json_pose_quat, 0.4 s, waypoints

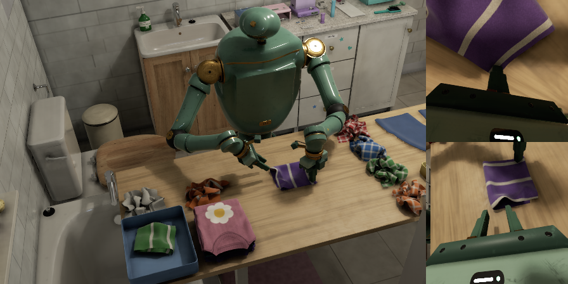R 464 -116 57, 5 69 -72, 100 -7 0, 37. L 564 50 17, 3 1 -100, -38 92 0, 0. Base. Camera 1736 -583 1243, -77 16 -62, 26 96 -7
{"right": {"position": [0.464, -0.116, 0.057], "rotation": [0.256, -0.680, -0.631, -0.273], "gripper": 0.037}, "left": {"position": [0.564, 0.050, 0.017], "rotation": [0.018, -0.195, 0.981, 0.002], "gripper": 0.000}, "base": [0.000, 0.000, 0.000]}

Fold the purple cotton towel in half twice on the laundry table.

{"right": {"position": [0.466, -0.110, 0.065], "rotation": [0.242, -0.748, -0.569, -0.242], "gripper": 0.033}, "left": {"position": [0.564, 0.050, 0.014], "rotation": [0.018, -0.196, 0.980, 0.003], "gripper": 0.002}, "base": [0.000, 0.000, 0.001]}
